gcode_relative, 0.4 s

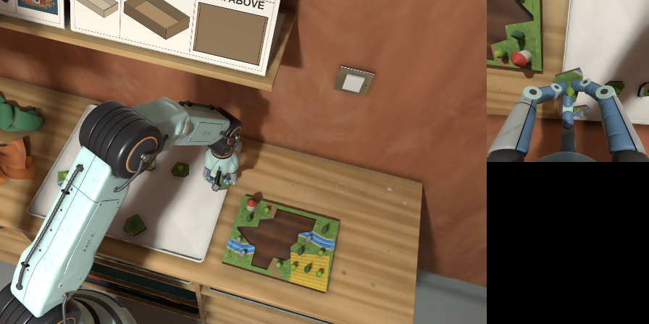R 497 -203 109, 0 1 -100, 38 92 1, 9, tips 0 -10 146, 13 7 147, -11 6 146. Base. Camera -83 -381 1200, 51 10 -85, 27 -96 4

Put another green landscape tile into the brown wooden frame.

G91 G1 X-38.6 Y-43.0 Z-0.2 A-0.1 B-0.4 C16.8 S10.9
M100 (middle) 1.1 1.1 0.0
